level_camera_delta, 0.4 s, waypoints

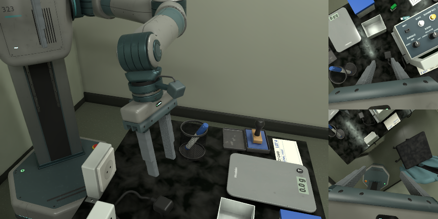R -347 216 605, 0 100 0, -87 0 -49, 128. L -3 442 473, 17 98 -12, -57 0 -82, 57. Camera 584, 0 53 85, 100 -1 0

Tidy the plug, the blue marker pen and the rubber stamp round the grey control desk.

R500500500 L494539471504499506500
